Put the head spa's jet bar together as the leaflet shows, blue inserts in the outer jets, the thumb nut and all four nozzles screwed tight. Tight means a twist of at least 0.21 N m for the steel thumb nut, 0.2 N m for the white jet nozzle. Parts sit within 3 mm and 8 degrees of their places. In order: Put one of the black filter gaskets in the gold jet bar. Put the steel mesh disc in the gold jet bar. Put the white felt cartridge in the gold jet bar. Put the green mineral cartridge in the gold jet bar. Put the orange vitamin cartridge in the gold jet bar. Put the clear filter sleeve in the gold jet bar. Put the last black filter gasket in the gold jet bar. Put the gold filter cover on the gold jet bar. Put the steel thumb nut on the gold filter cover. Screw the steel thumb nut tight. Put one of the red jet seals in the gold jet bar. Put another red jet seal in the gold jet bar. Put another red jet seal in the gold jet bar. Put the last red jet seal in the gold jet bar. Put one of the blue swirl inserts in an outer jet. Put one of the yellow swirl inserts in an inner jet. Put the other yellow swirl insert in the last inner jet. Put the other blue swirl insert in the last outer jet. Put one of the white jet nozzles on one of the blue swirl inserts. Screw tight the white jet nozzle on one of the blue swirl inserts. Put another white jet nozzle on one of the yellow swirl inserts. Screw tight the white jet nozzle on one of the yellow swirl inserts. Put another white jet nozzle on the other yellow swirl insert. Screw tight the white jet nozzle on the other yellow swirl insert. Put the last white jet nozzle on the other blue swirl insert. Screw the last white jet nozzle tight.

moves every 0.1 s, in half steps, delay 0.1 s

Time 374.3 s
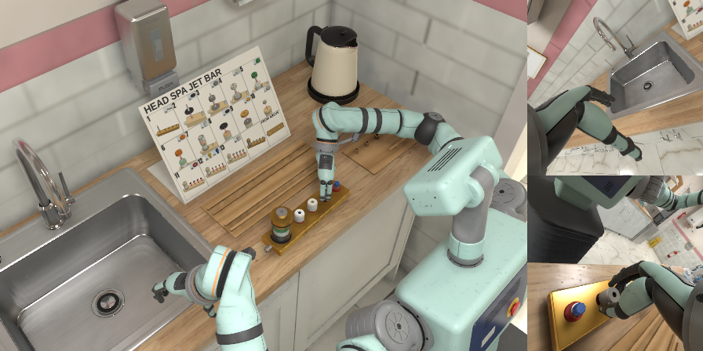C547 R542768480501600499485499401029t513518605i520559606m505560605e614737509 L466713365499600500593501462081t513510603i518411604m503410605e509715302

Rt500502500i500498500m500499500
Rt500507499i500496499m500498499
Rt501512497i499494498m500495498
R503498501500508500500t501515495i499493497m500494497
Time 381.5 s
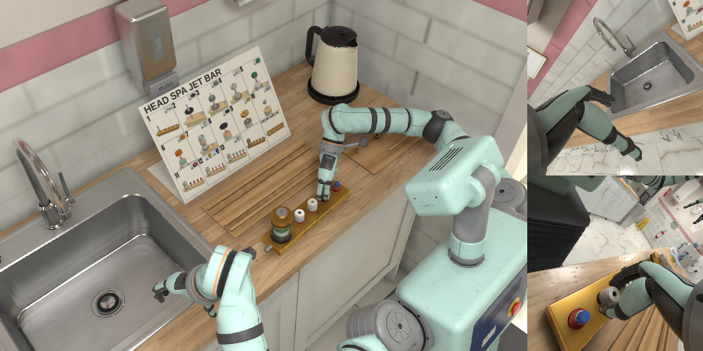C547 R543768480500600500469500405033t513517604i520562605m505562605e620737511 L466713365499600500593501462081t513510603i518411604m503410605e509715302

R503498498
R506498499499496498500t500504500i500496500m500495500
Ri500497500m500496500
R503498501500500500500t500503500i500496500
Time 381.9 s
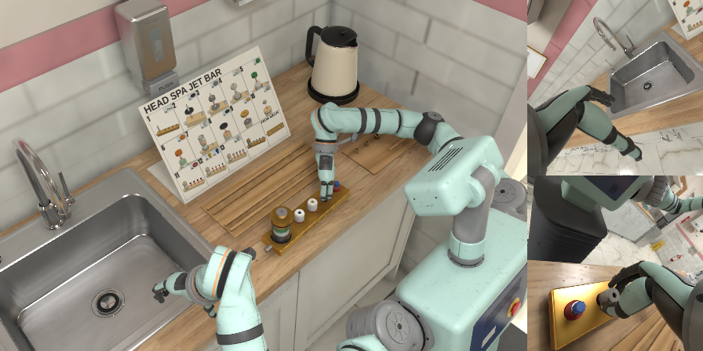C547 R543768480501600500487500401024t513521604i520558605m505557605e614737509 L466713365499600500593501462081t513510603i518411604m503410605e509715302

Rt500499500i500499500m500499499
R502498499500508500500t500504499m500497499
R502498499500544500500t501510498i499497499m500494498
R503498501500584500500
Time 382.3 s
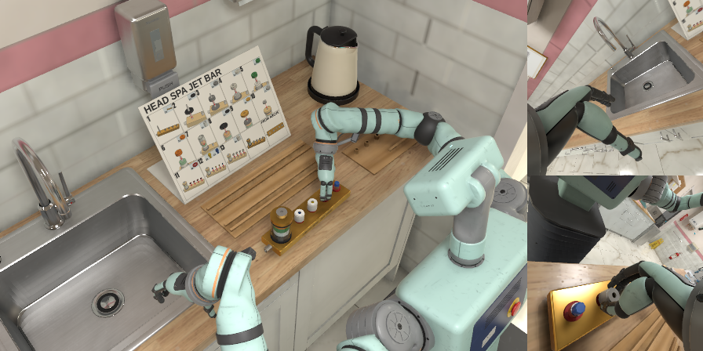C547 R542768479501600500480500402022t513521604i520556605m505556605e614737509 L466713365499600500593501462081t513510603i518411604m503410605e509715302

R504496500501602502500t501507499i500499500m500496499
R503496498501606502500t501508498i500498499m500495498
R502498499500606500500t501509498i500497499
R502498499499604503500t501510497i500496499m499493497
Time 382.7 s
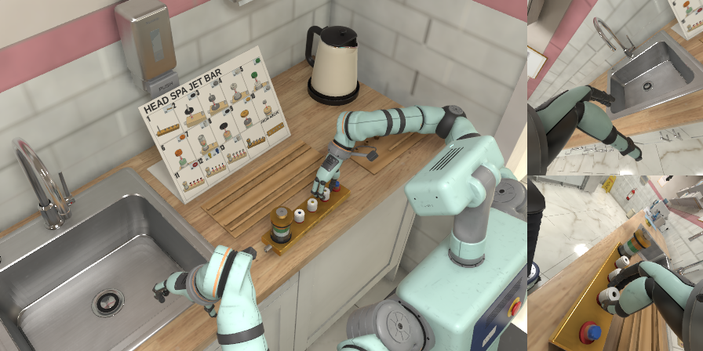C547 R543768479502600500417501444020t513523604i520555604m506556605e628735513 L466713365499600500593501462081t513510603i518411604m503410605e509715302

R504496500499604503500t501512496e512462500
R503496501498606501500i499496499
R502498499501606502500t501510497m500492497
R503496501503606501500
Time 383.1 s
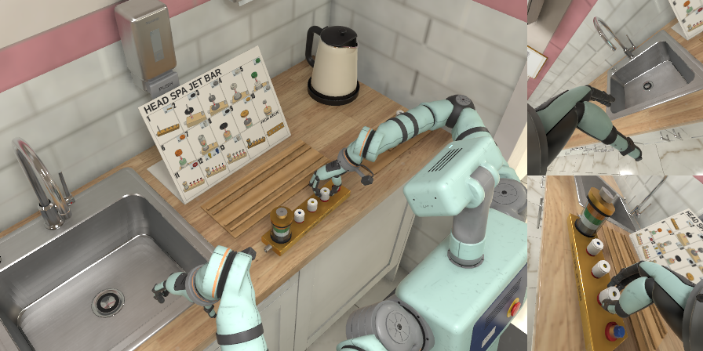C547 R542768479501600498402501521019t513524604i520555605m505556605e631725513 L466713365499600500593501462081t513510603i518411604m503410605e509715302

R503496501500604500500
R503496501500606500500
R503496501502606499500
R503496501503598498500t500508498i500497499m500494498
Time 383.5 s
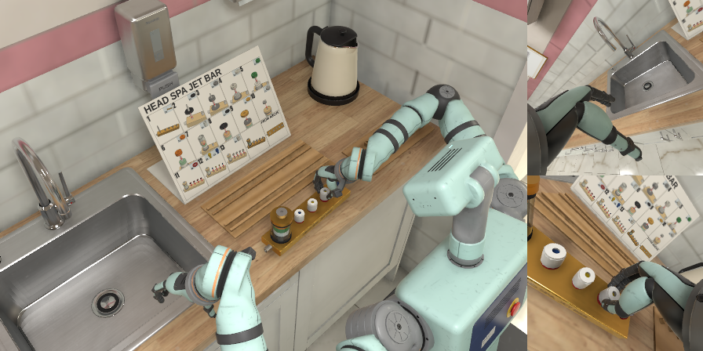C547 R542768479499600498447501585019t513524604i520555605m505556605e616712507 L466713365499600500593501462081t513510603i518411604m503410605e509715302

R503494501503560498500t500503500i500499500m500498500
R504494500502512499500t500499500i500501500m500501500
R505496502500458500500i500502500m500501500
R505496502500416500500t500498500i500502500m500502500
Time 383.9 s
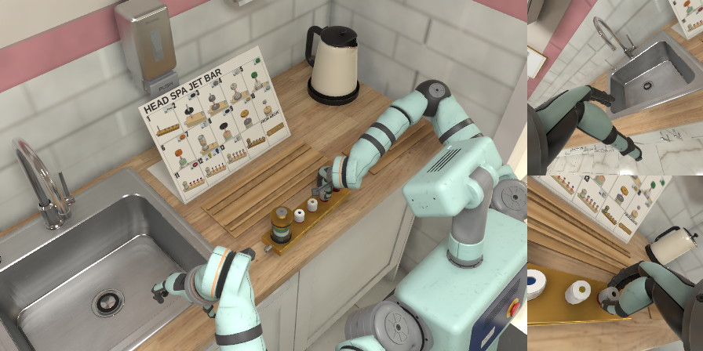C547 R542768479500600499474500597022t513522604i520556605m505557605e606702499 L466713365499600500593501462081t513510603i518411604m503410605e509715302

R507498501500398500500t500498500i500503500m500503500
R504498500501394502500t499497500i500503500m500503500
R502498499499394503500t500498500
R502498499498394501500t500498500m500502500
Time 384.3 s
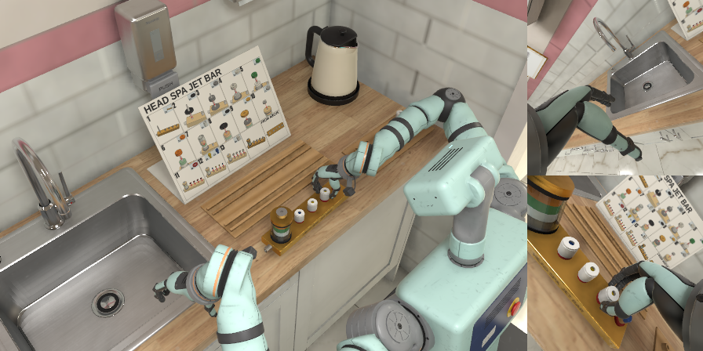C547 R543768479501600499410501543028t513520604i520560605m505560605e625721512 L466713365499600501593501462081t513510603i518411604m503410605e509715302

R503498501498394501500t500498500i500501500
R503498501499394503500
R503498501499394503500i500502501
R501498502498394501500t499498501e476550498
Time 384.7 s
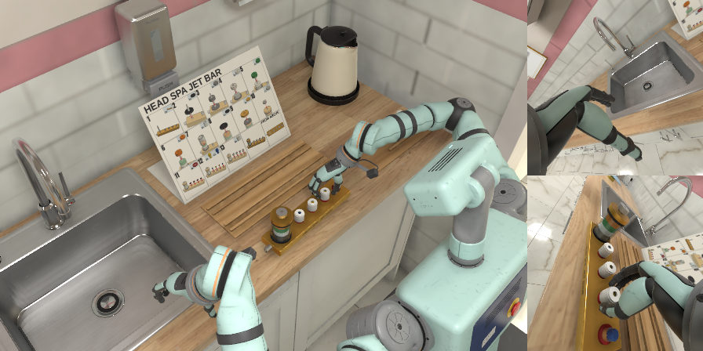C547 R543768479501600500403501474030t513518604i520561605m505562605e632728514 L466713365499600501593501462081t513510603i518411604m503410605e509715302

R500498500498394501500
R502498499498394501500
R502496499498394501500
R500494500498402501500t500504500i500496500m500497500
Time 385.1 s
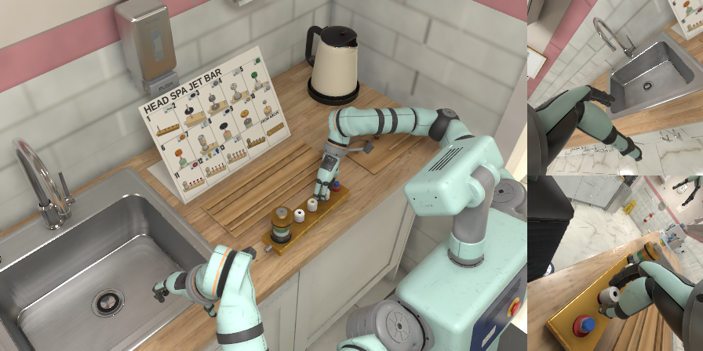C547 R543769480501600500451501413033t513516605i520562606m505562605e624737512 L466713365499600500593501462081t513510603i518411604m503410605e509715302

R500496500500438500500t500507500i500494500m500495500
R502498499500476500500i500494500m500495500
Rt500506500i500494500m500495500
Rt500504499i500497499m500499499
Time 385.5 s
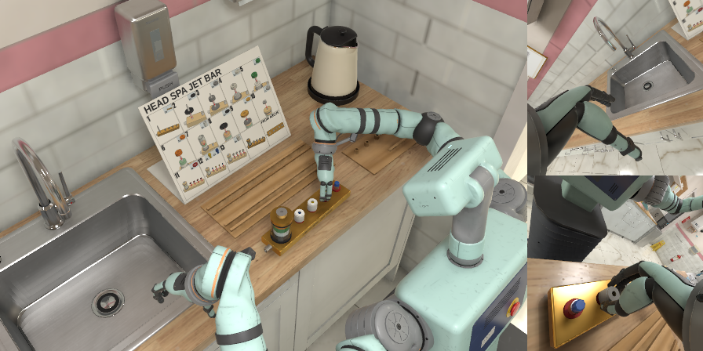C547 R542768480501600500488500401023t513522605i520557606m505557605e613737509 L466713365499600500593501462081t513510603i518411604m503410605e509715302

Rt501509497i499496498m500497498
Rt502514495i499493497m500494497
R503496498500508500500t502514496i499493498
R503496498500546500500i499492498m500494498
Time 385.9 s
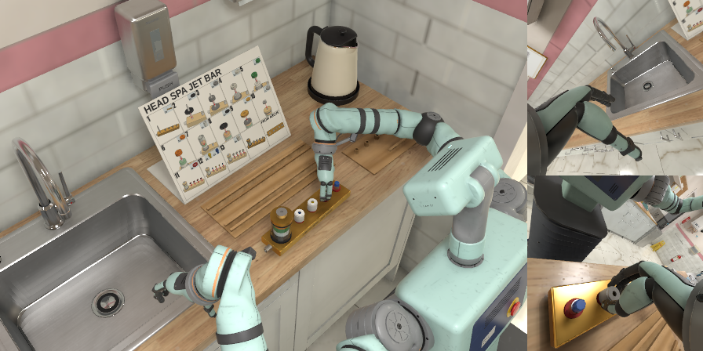C547 R542769480501600500487500401020t513524604i520556605m505556604e613737509 L466713365499600500593501462081t513510603i518411604m503410605e509715302

R503496498500584500500t502514496
R503496498500602500500
R503496498501606502500i499494499
R503496498501606502500
